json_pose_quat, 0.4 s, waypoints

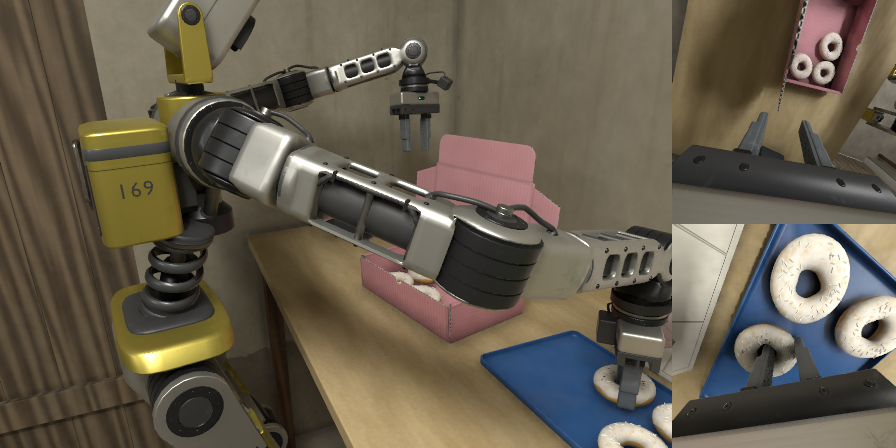R 480 -468 23, 0 0 -100, -81 -58 0, 28. L 564 120 286, -6 -14 -99, -100 -3 7, 44. Base. Camera -119 -773 477, 43 84 -32, 88 -47 -5
{"right": {"position": [0.480, -0.468, 0.023], "rotation": [0.002, 0.889, -0.458, 0.001], "gripper": 0.028}, "left": {"position": [0.564, 0.120, 0.286], "rotation": [0.072, 0.719, -0.691, 0.025], "gripper": 0.044}, "base": [0.000, 0.000, 0.000]}

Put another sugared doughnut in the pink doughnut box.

{"right": {"position": [0.480, -0.450, 0.068], "rotation": [0.002, 0.889, -0.459, 0.001], "gripper": 0.027}, "left": {"rotation": [0.071, 0.721, -0.689, 0.026]}}
